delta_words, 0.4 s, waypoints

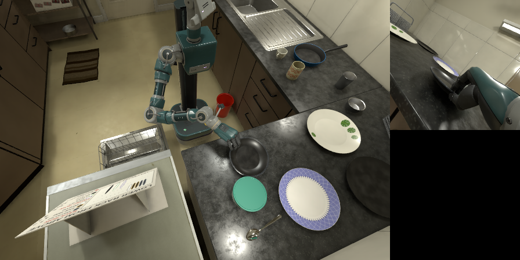R 217 825 371, 47 78 -40, 59 -62 -51, 0, tips 16 37 123, 21 50 125, 4 48 123, -13 49 122, -28 50 110. Base. Camera 1729, 1 88 48, 100 -1 0

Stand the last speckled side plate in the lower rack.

R right 6 up 74 near 6 tipaway 11 tipleft 12t504534481i498476487m501493497r501493497l500499500 B500500500
